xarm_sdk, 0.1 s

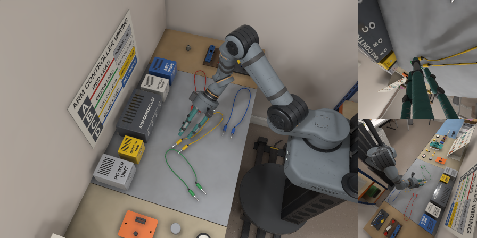R 573 55 859, 36 63 -68, -34 -59 -73, 42. Camera 413 615 1963, 16 -48 -86, -95 -30 -1
arm.set_servo_cartesian([573.5, 55.5, 858.7, -133.1, 0.1, -30.0])
arm.set_gripper_position(277)

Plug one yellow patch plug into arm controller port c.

arm.set_servo_cartesian([576.1, 56.6, 854.7, -133.2, 0.0, -30.3])
arm.set_gripper_position(171)
